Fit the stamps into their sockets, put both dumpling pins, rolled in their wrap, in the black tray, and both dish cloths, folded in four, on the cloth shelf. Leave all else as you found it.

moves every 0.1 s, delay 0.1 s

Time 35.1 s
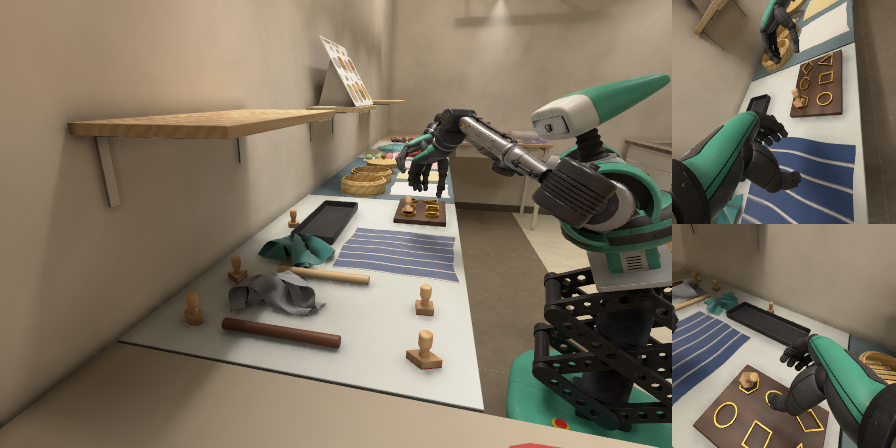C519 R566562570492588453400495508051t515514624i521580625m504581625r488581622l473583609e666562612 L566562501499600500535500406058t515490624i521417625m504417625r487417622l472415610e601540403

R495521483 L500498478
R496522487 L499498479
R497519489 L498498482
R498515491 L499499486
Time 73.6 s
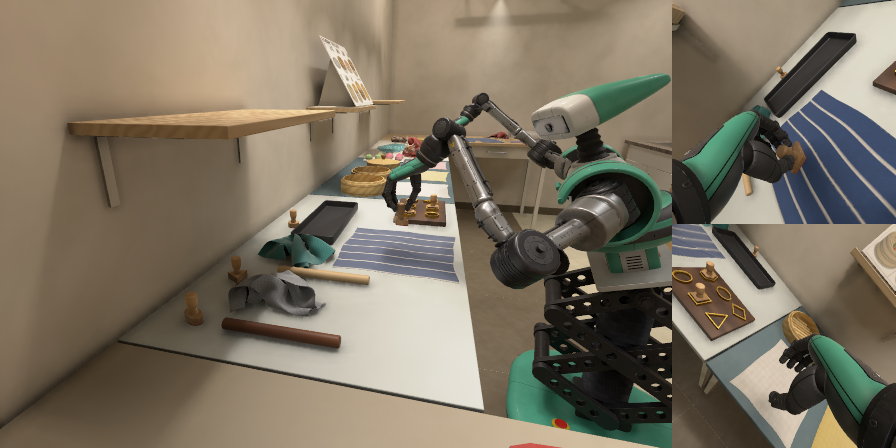C519 R618553636500600500400500491047t515516625i521578625m504578625r488578622l472580609e706555623 L544569487501600499589499455013t515465623i522439624m504436625r487442621l472440609e589576417

L514497553501512500500e486490531
L512497554501511500500e487494537
L510498555501511500500e488496542
L511498555501512501500
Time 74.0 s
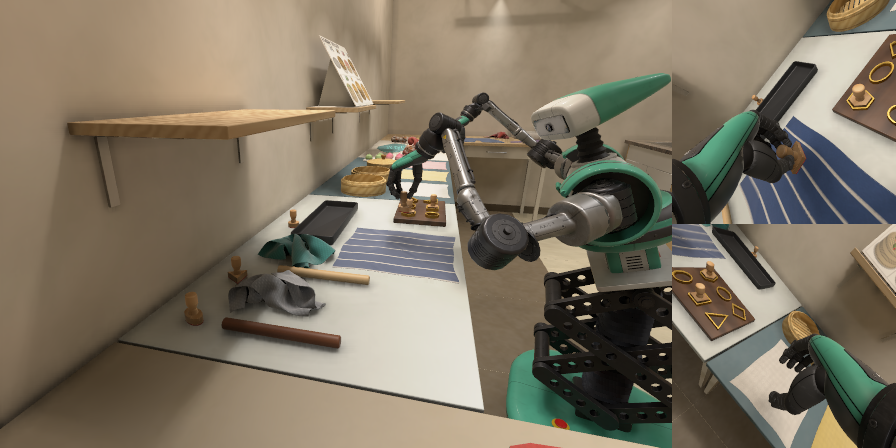C519 R618553636499600500400499491047t515516625i521578625m504578625r488578622l472580609e707555623 L550567511500600499580499440013t515465623i522439624m504436625r487442621l472440609e583572432

L514498553501512501500
L516499551501512501500
L516501551501512501500
L516501551502512501500
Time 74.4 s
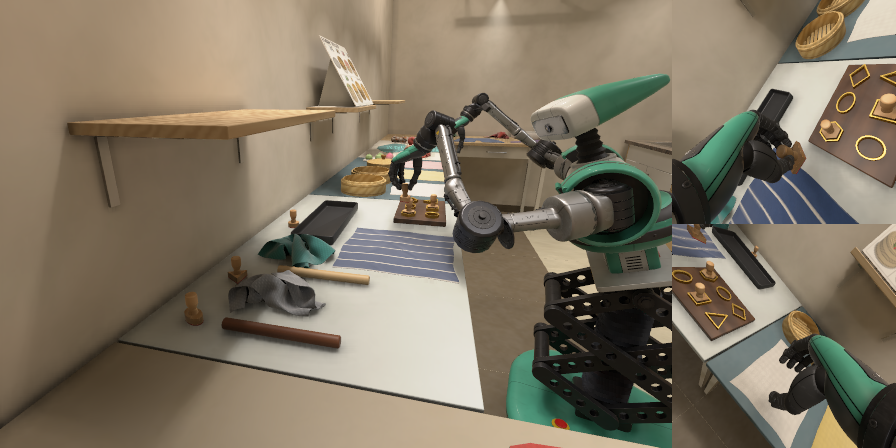C519 R618553636500600500400500491047t515516625i521578625m504578625r488578622l472580609e706555623 L555567535500600500567500426013t515465623i522439624m504436625r487442621l472440609e580571450

L516500552502512502500
L517499552502512502500
L518500551502512501500
L517500550502512502500t502486495m500509496
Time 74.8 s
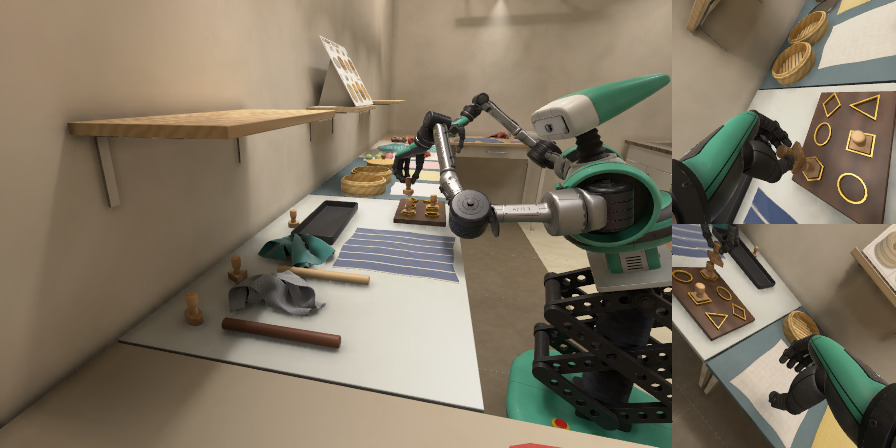C519 R618554636500600500400500491047t515516625i521578625m504578625r488578622l472580609e706555623 L562567558498600501553502415013t515465623i522439624m504436625r487442621l472440609e581568468

L516501551503512502500e512490534
L516503549503511501500
L516504545502511501500
L512510534502508501500
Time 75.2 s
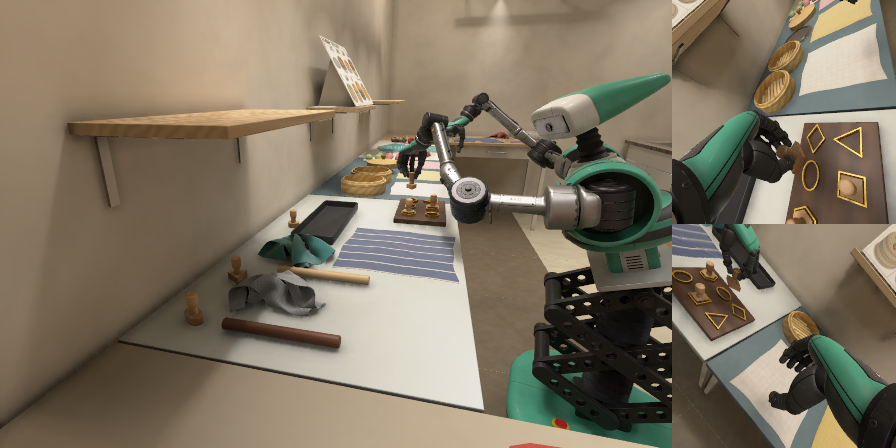C519 R618553636499600500400499491047t515516625i521578625m504578625r488578622l472580609e707555623 L570567580497600504537505407012t516465623i522439624m503437625r487442621l472440609e586564483

L506517521502505501500
L501523510
L499524503
L499519500
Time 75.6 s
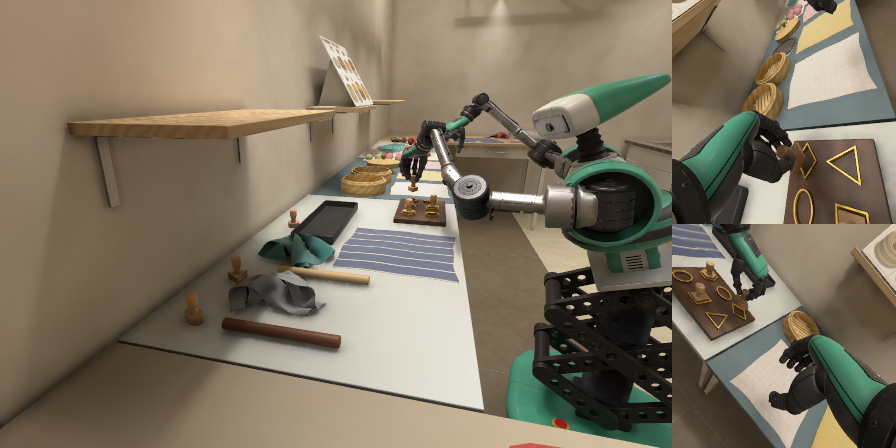C519 R618554636500600500400500491047t515516625i521578625m504578625r488578622l472580609e707555623 L573574591496600505528506404012t516465623i522439624m503437625r487442621l472440609e590566490

L500512499
L500506499
L499502499
hold
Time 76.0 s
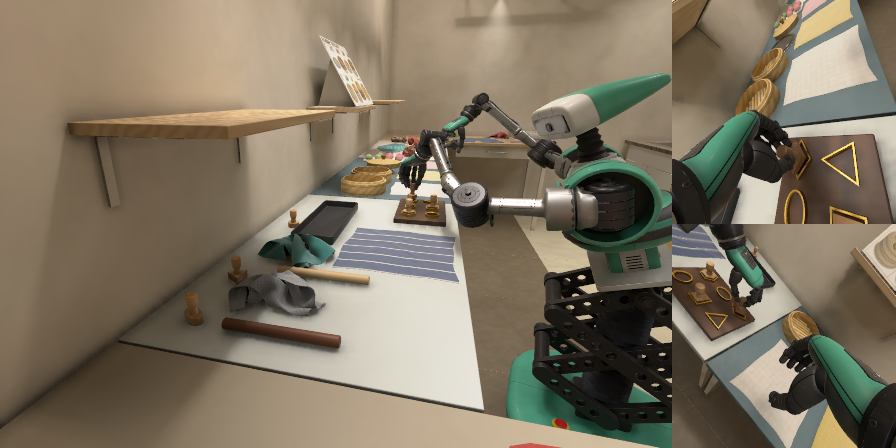C519 R618553636499600500400499491047t515516625i521578625m504578625r488578622l472580609e707555623 L573581591496600506528507404012t516465623i522439624m503437625r487442621l472440609e590570489

hold
L501499500499501500500t500485495i498508498
hold
L500500501499502499500
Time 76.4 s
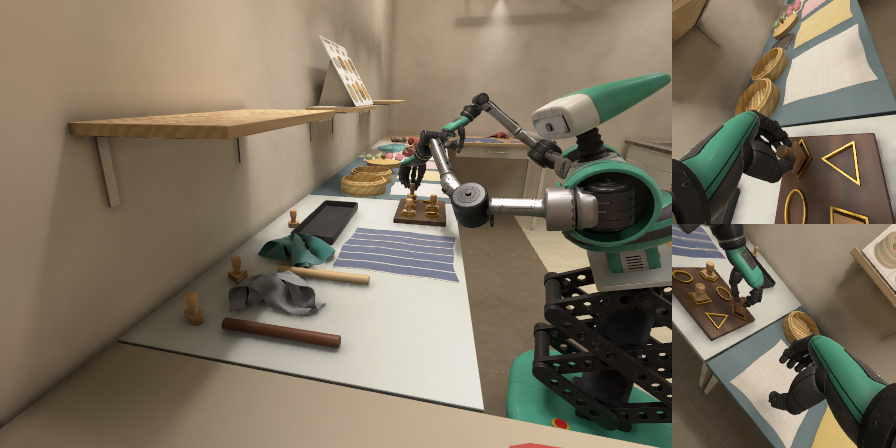C519 R618554636499600500400499491047t515516625i521578625m504578625r488578622l472580609e707555623 L573581591496600505528506404012t516465623i522439624m503437625r487442621l472440609e590570489

L500501501498502499500
L500502501498502499500t500487496i500507498m502508497
L500503501498502499500
L500503501
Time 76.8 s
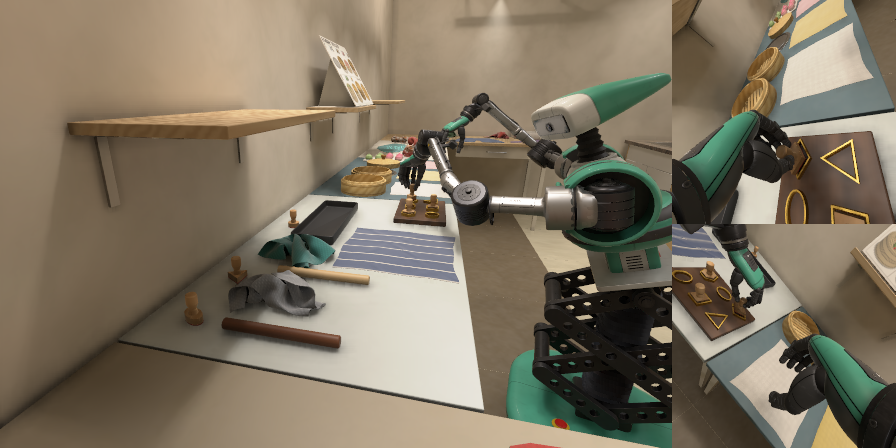C519 R618554636500600500400499491047t515516625i521578625m504578625r488578622l472580609e707555623 L573581591497600503525503403013t515465623i521439625m503437625r487442621l472440609e591569490

L500504501t500489496i499505498m501508497
L500505500m500507497
L499507499t500490496i499504498
L498507499t500488496i499505498
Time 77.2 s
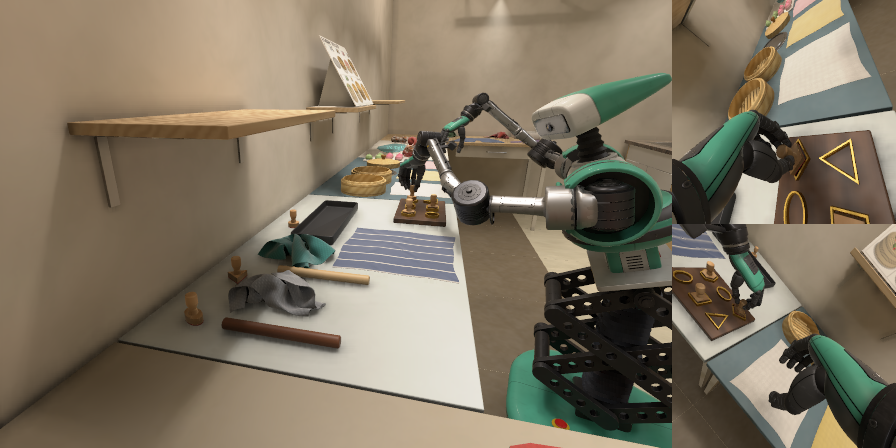C519 R618553636499600500400499491047t515516625i521578625m504578625r488578622l472580609e707555623 L573583592498600502524503403013t515466623i521439625m504437625r487442621l472440609e591569491

L498506499t500484495i499507498m501508497
L498504499t501479493i499509498m501509497
Lt501478492i500510497
Lt501479492i500509497
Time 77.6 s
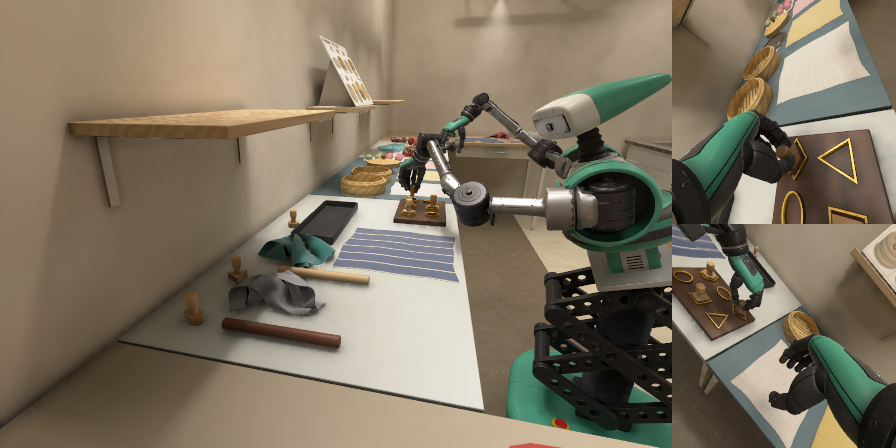C519 R618553636499600500400499491047t515516625i521578625m504578625r488578622l472580609e707555623 L573584592497600502524503403013t515466623i520439625m504437624r487442621l472440609e591570491

Lt501482493
Lt500484494i499507498m500508497
L498503499t500486495i499506498
L498502499
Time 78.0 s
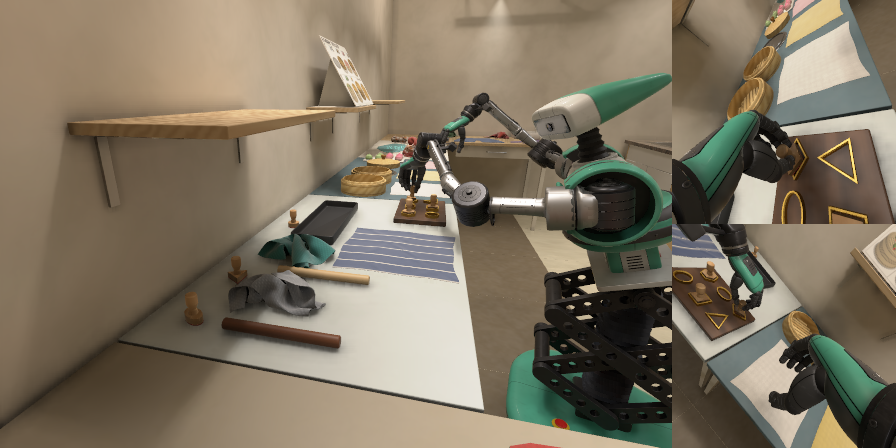C519 R618553636499600500400499491047t515516625i521578625m504578625r488578622l472580609e707555623 L573584592497600502524503403013t516466623i521439625m504437625r487442621l472440609e591570491

L498501499t499487495
L499498499i499505498
L499497499
L500496500501499499500t500485495i500506498
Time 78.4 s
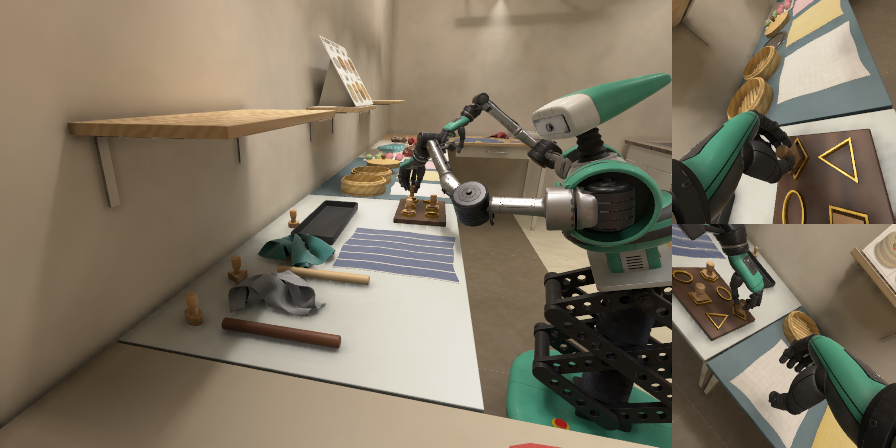C519 R618554636499600500400499491047t515516625i521578625m504578625r488578622l472580609e707555623 L573583591498600502524502403013t515466623i521439625m504437624r487442621l472440609e591569491

L500495500502498497500t500484495i500507498
L499496499502498495500t501483494
L498497499502497494500
L498498500502497494500
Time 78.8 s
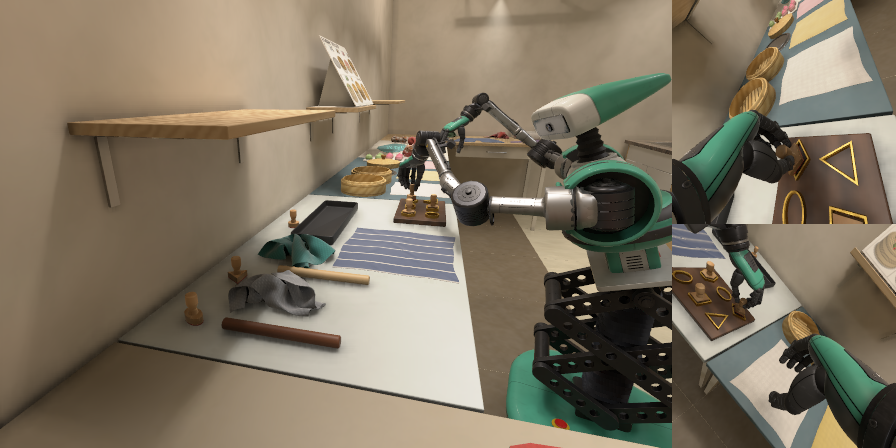C519 R618553636499600500400499491047t515516625i521578625m504578625r488578622l472580609e707555623 L573582591502600504526503404013t515466623i521439625m504437625r487442621l472440609e591569491

L499499500501497495500t500485495
L500499500501498497500
hold
L500500500t500486495i499506498
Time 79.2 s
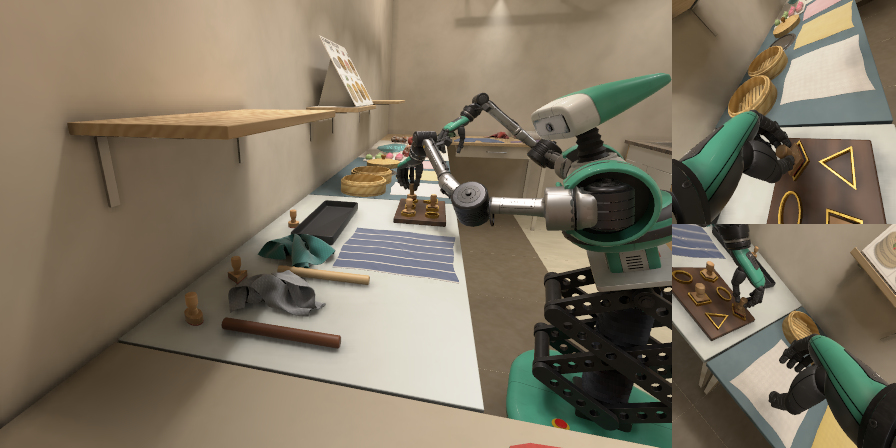C519 R618553636499600500400499491047t515516625i521578625m504578625r488578622l472580609e707555623 L572581592509599506531503405013t515466623i521439625m504437625r487442621l472440609e591570491

hold
Lt500487495
hold
hold
L501501500
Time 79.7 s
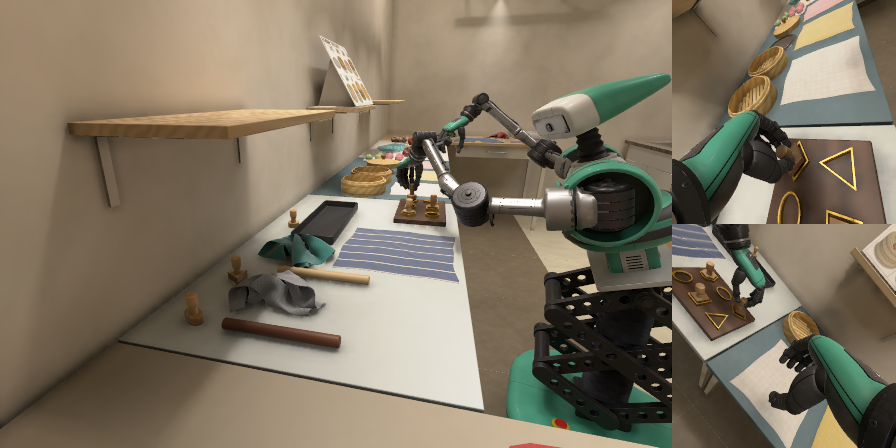C519 R618553636499600500400499491047t515516625i521578625m504578625r488578622l472580609e707555623 L572581592509599506531503405013t515466623i521439625m504437625r487442621l472440609e591570490

L501501500501501500500t500485495
L500501499502501501500
L500501499
hold
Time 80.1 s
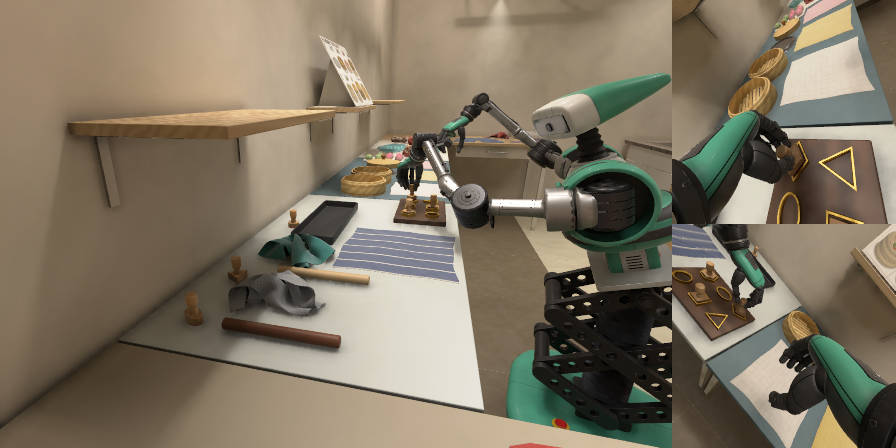C519 R618554636499600500400499491047t515516625i521578625m504578625r488578622l472580609e707555623 L572582592508599508530505405013t515466623i521439625m504437625r487442621l472440609e591571490

hold
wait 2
L501498500501501500500
hold
L501499500501501500500
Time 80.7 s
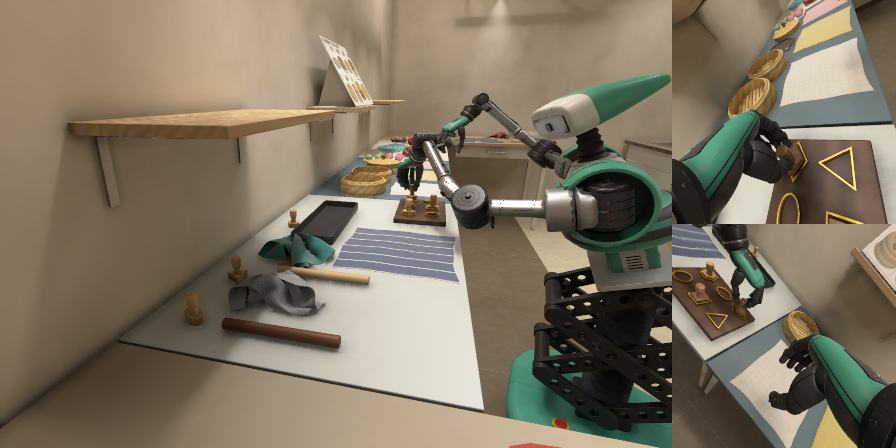C519 R618553636499600500400499491047t515516625i521578625m504578625r488578622l472580609e707555623 L573582592508599509529506404013t515466623i521439625m504437625r487442621l472440609e591571490

hold
hold
L500501500
L500502500
L500503500
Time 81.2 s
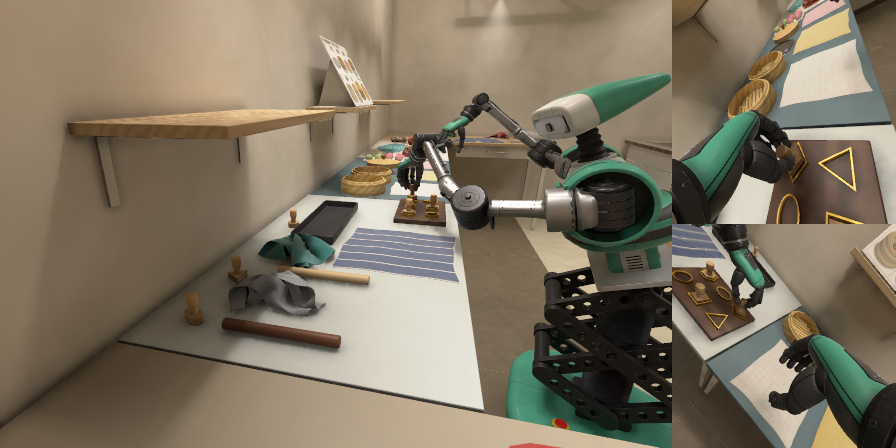C519 R618553636499600500400499491047t515516625i521578625m504578625r488578622l472580609e707555623 L573582592508599509528507404013t515466623i521439625m504437625r487442621l472440609e591572489

L501504499
L501505499
L501505500
L501504500
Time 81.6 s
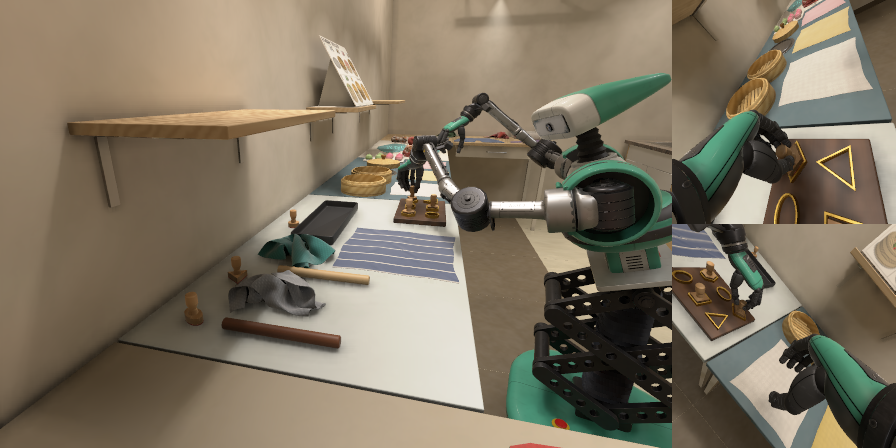C519 R618553636499600500400499491047t515516625i521578625m504578625r488578622l472580609e707555623 L573584592508599509528507404013t515466623i520439625m504437625r487442621l472440609e591573489

L500503500
Le498499497
hold
L500501500
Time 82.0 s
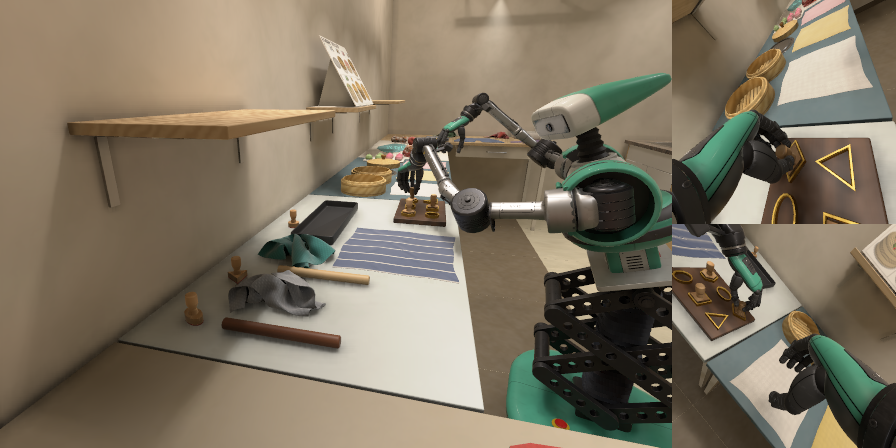C519 R618553636499600500400499491047t515516625i521578625m504578625r488578622l472580609e707555623 L573585592508599510528507404013t515466623i520439625m504437625r487442621l472440609e590573488

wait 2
Lt499493498i500503499m501504499
Lt500501500i500501500m500501500
Li500499500m500499500r500499500l500499500
Lt500501500i500498500m500498500r500498500l500498500
Lt500502500i500497500m500498500r500497500l500497500
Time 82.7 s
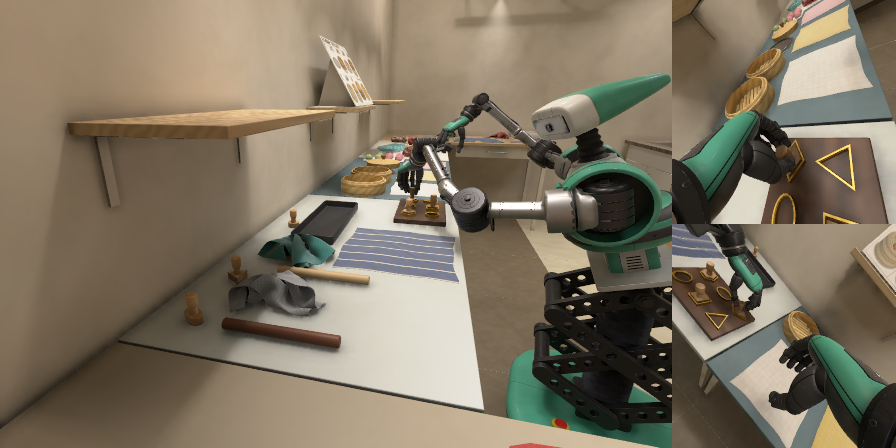C519 R618554636499600500400499491047t515516625i521578625m504578625r488578622l472580609e706555623 L573585592508599509528507404016t515468623i521438625m504435625r487442621l472439609e590573488

Lt500502500i500497500m500497500r500496500l500496500
Lt500511500i500491500m500492499r500487500l499487500
Lt500513501i500489501m500490500r500486500l499485500
Ll500488500
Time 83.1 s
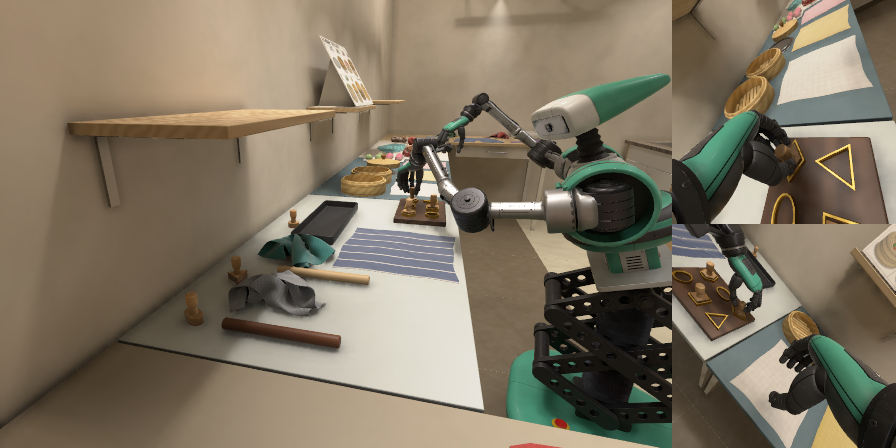C519 R618553636499600500400499491047t515516625i521578625m504578625r488578622l472580609e706555623 L573585592508599509528507404028t515474624i521432625m504429625r487433621l471430609e590573488

Li500495500r500494500l501494500
hold
Lt500501500
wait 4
L501497500
